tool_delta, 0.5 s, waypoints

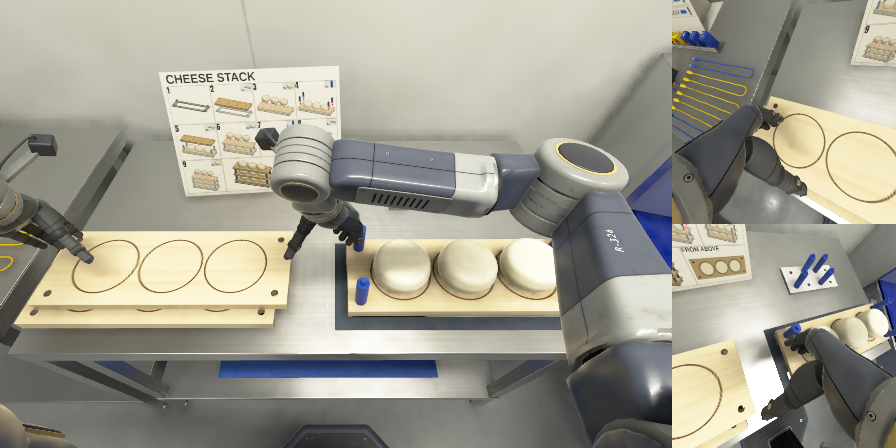R -34 469 331, -33 94 -12, 70 33 63, 96, tips 15 -12 123, 21 106 124, 4 106 125, -13 107 121, -28 105 102. L -457 478 328, 33 93 -12, 70 -33 -63, 96, tips 15 12 123, 21 -106 124, 4 -106 125, -12 -107 121, -28 -105 102. Base. Head 0 52. Camera 638, 0 78 62, 100 0 0

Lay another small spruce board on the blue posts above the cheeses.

R541474519503513564500t500500500i500500500m500500500r500501500l500500501 L481459484498513438500t500500500i500500500m500500500l500500500 B500500500 E501500
